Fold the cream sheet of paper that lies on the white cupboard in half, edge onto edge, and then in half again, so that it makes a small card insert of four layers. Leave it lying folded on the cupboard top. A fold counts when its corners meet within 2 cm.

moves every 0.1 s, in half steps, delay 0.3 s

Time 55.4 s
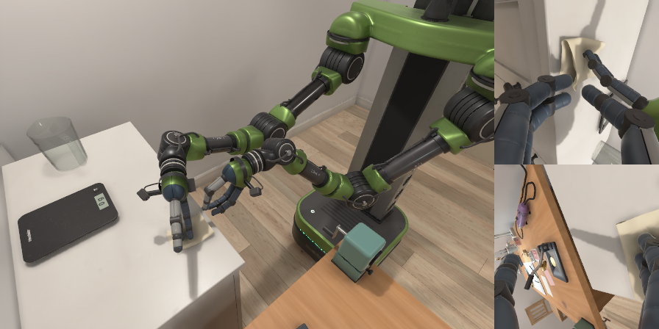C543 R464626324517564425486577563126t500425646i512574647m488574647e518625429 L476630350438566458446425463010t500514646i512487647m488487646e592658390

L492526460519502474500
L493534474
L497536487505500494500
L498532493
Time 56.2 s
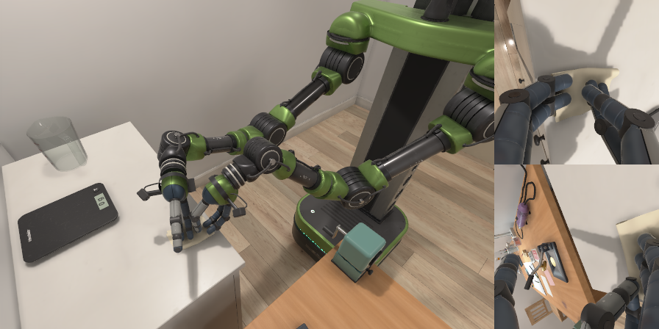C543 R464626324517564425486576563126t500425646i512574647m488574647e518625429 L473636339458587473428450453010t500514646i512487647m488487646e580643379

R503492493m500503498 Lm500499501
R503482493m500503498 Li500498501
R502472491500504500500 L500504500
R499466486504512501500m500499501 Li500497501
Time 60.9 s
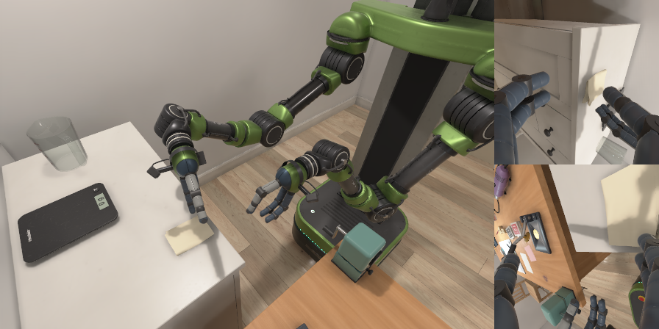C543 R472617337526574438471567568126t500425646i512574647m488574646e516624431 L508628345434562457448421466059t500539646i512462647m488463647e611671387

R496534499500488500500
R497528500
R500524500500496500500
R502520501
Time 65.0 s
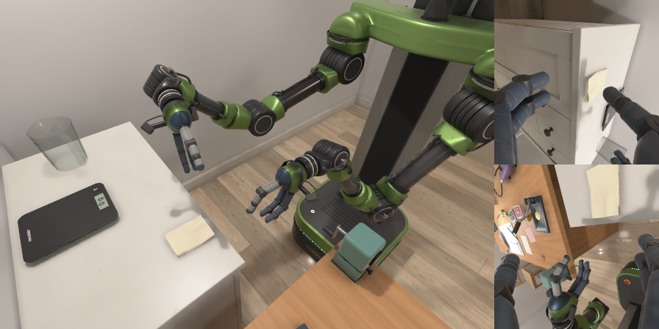C543 R469600358531574441466567566126t500425646i512574647m488574647e508618438 L508628345434562457448421466059t500539646i512462647m488463647e611671387

hold
hold
hold
hold
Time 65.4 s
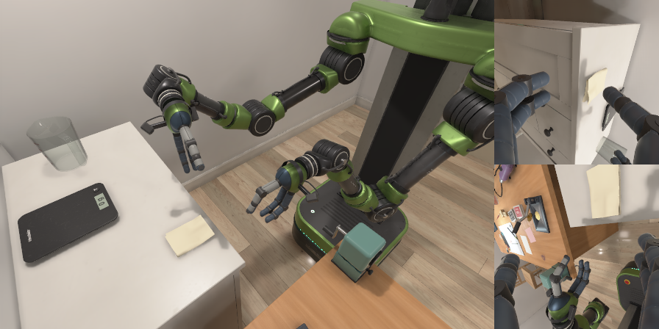C543 R469600358531574441466567566126t500425646i512574647m488574647e508618438 L508628345434562457448421466059t500539646i512462647m488463647e611671387

done
